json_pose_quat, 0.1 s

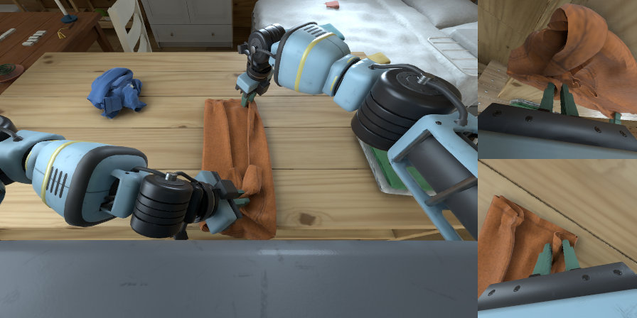R 693 -29 846, 18 19 -97, 71 -70 0, 22. L 342 -6 853, 32 -55 -77, 86 50 0, 13. Base. Head 0 58. Camera 193 0 1266, 53 0 -85, 0 -100 0
{"right": {"position": [0.693, -0.029, 0.846], "rotation": [0.051, -0.915, -0.383, -0.120], "gripper": 0.022}, "left": {"position": [0.342, -0.006, 0.853], "rotation": [0.293, 0.469, 0.816, -0.169], "gripper": 0.013}, "base": [0.000, 0.000, 0.000], "head": [0.001, 1.012]}

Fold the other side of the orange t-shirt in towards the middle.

{"right": {"gripper": 0.031}, "left": {"position": [0.341, -0.006, 0.853], "rotation": [0.292, 0.469, 0.816, -0.169], "gripper": 0.033}, "head": [0.001, 1.010]}
